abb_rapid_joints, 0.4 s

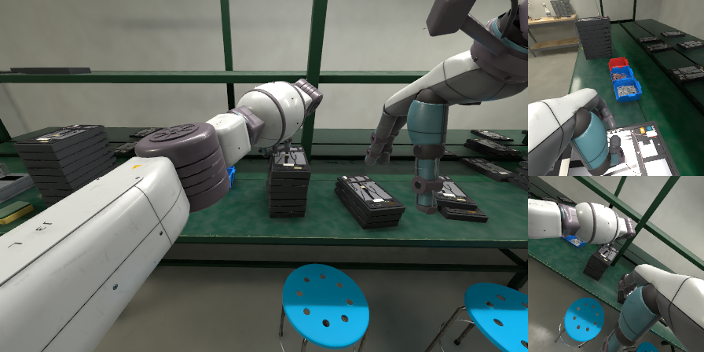R joints 118 52 -40 134 78 -115 67, 568 -196 355, 0 0 -100, 100 0 0, 119, tips 21 -13 152, 30 130 154, 6 130 155. L joints 129 -6 -81 31 53 -98 138, 1044 -29 197, 41 -18 -89, 10 -96 25, 4, tips 24 -40 133, 27 -76 135, 9 -54 93. Torso joints 279. Camera 269 2 507, 88 2 -47, 2 -100 0
T_ROB_R: MoveAbsJ [118.0,52.2,-40.3,134.0,77.7,-115.3,67.3], vmax, fine, tool0;
T_ROB_R: g_MoveTo 119.0;
T_ROB_R: Set_thumb [21.3,-13.5,151.9];
T_ROB_R: Set_index [30.0,129.6,153.6];
T_ROB_R: Set_middle [5.7,130.2,154.5];
T_ROB_L: MoveAbsJ [128.9,-5.8,-80.5,30.9,52.5,-98.3,138.5], vmax, fine, tool0;
T_ROB_L: g_MoveTo 4.2;
T_ROB_L: Set_thumb [24.3,-40.3,133.3];
T_ROB_L: Set_index [26.6,-75.5,135.0];
T_ROB_L: Set_middle [8.6,-54.1,93.1];
Set_torso [279.1];

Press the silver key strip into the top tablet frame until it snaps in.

T_ROB_R: MoveAbsJ [118.0,52.3,-40.3,133.9,77.7,-115.3,67.2], vmax, fine, tool0;
T_ROB_L: MoveAbsJ [129.1,-6.3,-80.5,30.0,52.5,-98.1,138.1], vmax, fine, tool0;
T_ROB_L: g_MoveTo 4.9;
T_ROB_L: Set_thumb [24.3,-40.0,132.8];
T_ROB_L: Set_index [25.8,-77.4,136.8];
T_ROB_L: Set_middle [7.7,-54.2,92.8];
